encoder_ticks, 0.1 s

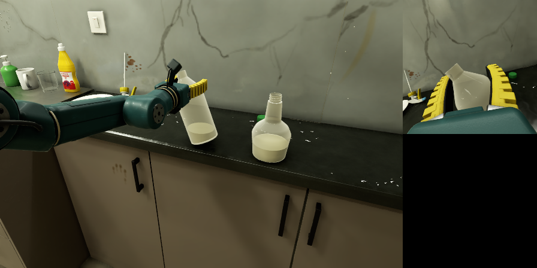R joints -1 -2 1 78 -3 14 5, 538 -53 182, 100 2 2, 2 -100 -3, 69. Torso joints 530. Camera -112 -379 391, 81 37 -46, 40 -91 -2
2042,2027,2061,2935,2017,2203,2100,69,530

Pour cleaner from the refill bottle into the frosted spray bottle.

2060,2025,2058,2934,2043,2225,2134,59,530
